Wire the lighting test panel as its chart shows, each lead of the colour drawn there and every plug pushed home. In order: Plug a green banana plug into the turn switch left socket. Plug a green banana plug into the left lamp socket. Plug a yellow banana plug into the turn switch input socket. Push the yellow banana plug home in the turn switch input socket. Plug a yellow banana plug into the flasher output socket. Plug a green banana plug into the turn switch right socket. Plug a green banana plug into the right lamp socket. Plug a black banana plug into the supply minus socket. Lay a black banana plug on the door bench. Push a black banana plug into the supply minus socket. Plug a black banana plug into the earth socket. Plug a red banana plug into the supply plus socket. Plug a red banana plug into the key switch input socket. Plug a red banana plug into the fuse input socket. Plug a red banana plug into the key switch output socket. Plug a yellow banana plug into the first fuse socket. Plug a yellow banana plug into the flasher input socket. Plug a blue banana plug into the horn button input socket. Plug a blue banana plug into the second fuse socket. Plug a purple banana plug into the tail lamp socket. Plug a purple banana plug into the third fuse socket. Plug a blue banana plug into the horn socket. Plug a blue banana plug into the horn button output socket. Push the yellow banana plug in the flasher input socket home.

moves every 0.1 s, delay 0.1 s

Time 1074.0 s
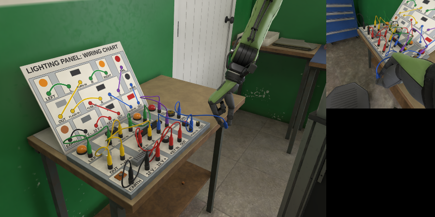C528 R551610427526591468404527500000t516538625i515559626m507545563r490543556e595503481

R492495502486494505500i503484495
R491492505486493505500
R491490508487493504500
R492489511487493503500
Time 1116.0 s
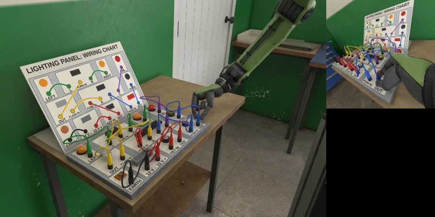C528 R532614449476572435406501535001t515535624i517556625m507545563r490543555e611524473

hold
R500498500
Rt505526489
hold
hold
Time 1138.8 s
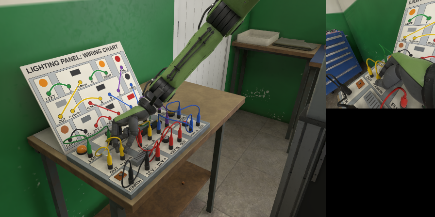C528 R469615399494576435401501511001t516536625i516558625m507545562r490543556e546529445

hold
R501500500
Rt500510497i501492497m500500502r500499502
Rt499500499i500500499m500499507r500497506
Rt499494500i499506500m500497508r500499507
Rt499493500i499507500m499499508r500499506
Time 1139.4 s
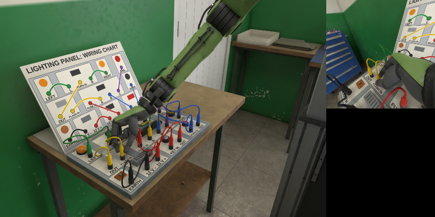C528 R469615399494576435401501511001t516535625i516559625m507545565r490542558e546529445

Rt499493500r500499505
Rt500497500m500501503
Ri500501500m500500502
hold
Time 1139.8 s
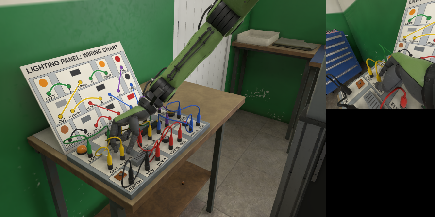C528 R469615399494576435401501511012t515528625i515566625m506544573r490540566e546529445

Ri500499500
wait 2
R500498501500500500500
R500496503
R500492505500499499500
R500487508500498498500
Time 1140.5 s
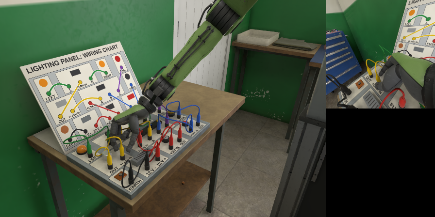C528 R469614400494576435401501510011t515528625i515565625m506543574r490540566e546528446

R500484509500498498500
R500482508500497497500
R499479507500495498500
R498476506501492500500
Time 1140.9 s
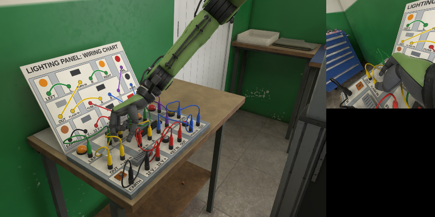C528 R469607404499576435400505506011t515528625i515565625m506543574r490540566e544521452

R499473503500488501500
R500472501500486501500
R503472500499484500500
R506473499499483500500
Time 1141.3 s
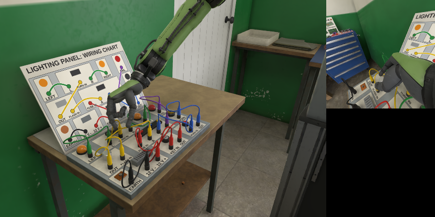C528 R469596405510576436401504489011t515528625i515565625m506543574r490540566e538510458

R508475500498483499500
R510477503497483499500
R513479505495483498500
R517480506495484497500t500496500i500504500
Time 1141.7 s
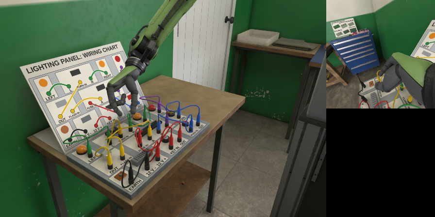C528 R474585405527574438407504464011t515528625i515565625m506543574r490540566e531499460

R521481507494484496500t500492500i500508500
R525482508493485496500t500496500i500504500
R530483508493485494500t500491500i499509500
R534484508493486492500t500497500i499503500
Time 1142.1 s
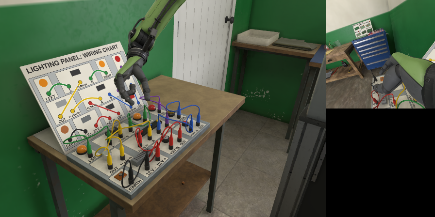C528 R485577408545566440418504443020t515522625i515571625m506543574r490540566e528493461

R538485508492487491500t500489500i500511500
R540487508492489491500t500498500i500502500
R539488508493490490500t500491500i500509500
R536488508494492491500t500498500i500502500
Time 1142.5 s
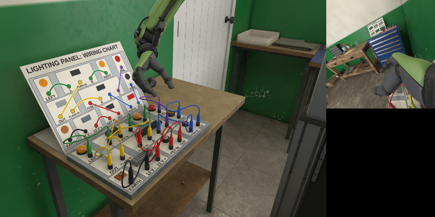C528 R502571412563553443430507429031t515515625i515579625m506543574r490540566e528490462

R529490507495494492500t500490500i500510500
R522491505496496494500t500484500i500516500
R514493503497497496500t501477498i501519499
R508495502498498497500i501516498
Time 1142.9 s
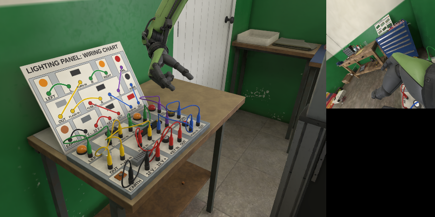C528 R513567415572542445437508423053t514501625i515594626m506543574r490540566e530488464

R504497501
hold
Rt500499500
hold
hold
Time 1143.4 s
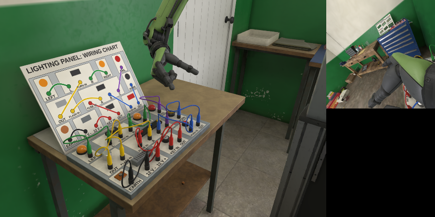C528 R515565415574540446438509422072t515487623i516606624m506543574r490540566e530488464

hold
hold
hold
hold
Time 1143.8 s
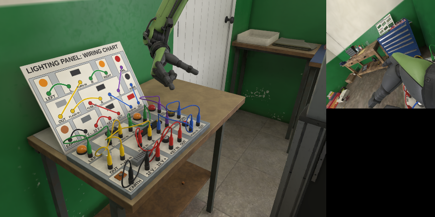C528 R515565415574540446438509422072t515488623i516606624m506543574r490540566e530488464

hold
hold
hold
hold
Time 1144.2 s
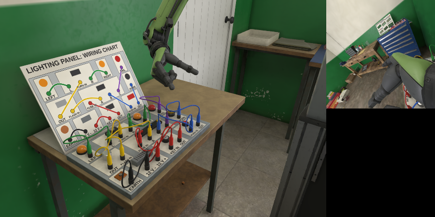C528 R515565415574540446438509422072t515488623i516606624m506543574r490540566e530488464

done
